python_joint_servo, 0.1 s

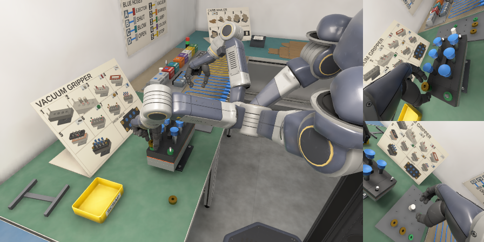R joints -21 50 45 111 -14 -115 -44, 490 -248 993, 1 0 -100, 98 21 1, 32, tips 15 23 124, 24 70 125, 7 70 126, -10 40 66, -21 39 60. L joints -52 63 72 99 -28 -100 -69, 515 95 938, 0 0 -100, -76 65 0, 35, tips 15 -22 124, 24 -72 126, 7 -72 125, -10 -40 66, -21 -39 59. Torso joints 555. Base. Camera 210 572 1411, 32 -75 -57, -92 -40 0
right.servo_j([-0.369, 0.871, 0.778, 1.933, -0.251, -2.011, -0.759])
right.gripper.move(0.032)
right.move_thumb(0.015, 0.023, 0.124)
right.move_index(0.024, 0.070, 0.125)
right.move_middle(0.007, 0.070, 0.126)
right.move_ring(-0.010, 0.040, 0.066)
right.move_little(-0.021, 0.039, 0.060)
left.servo_j([-0.899, 1.100, 1.255, 1.736, -0.482, -1.741, -1.208])
left.gripper.move(0.035)
left.move_thumb(0.015, -0.022, 0.124)
left.move_index(0.024, -0.072, 0.126)
left.move_middle(0.007, -0.072, 0.125)
left.move_ring(-0.010, -0.040, 0.066)
left.move_little(-0.021, -0.039, 0.059)
torso.move(0.555)
base.move(0.000, 0.000, 0.000)

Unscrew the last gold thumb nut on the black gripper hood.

right.servo_j([-0.369, 0.871, 0.778, 1.932, -0.251, -2.010, -0.759])
right.move_thumb(0.015, 0.024, 0.124)
right.move_middle(0.007, 0.071, 0.126)
right.move_ring(-0.010, 0.040, 0.065)
left.servo_j([-0.898, 1.101, 1.255, 1.734, -0.484, -1.740, -1.206])
left.gripper.move(0.025)
left.move_thumb(0.015, -0.026, 0.125)
left.move_index(0.024, -0.065, 0.126)
left.move_middle(0.007, -0.067, 0.125)
left.move_ring(-0.010, -0.040, 0.065)
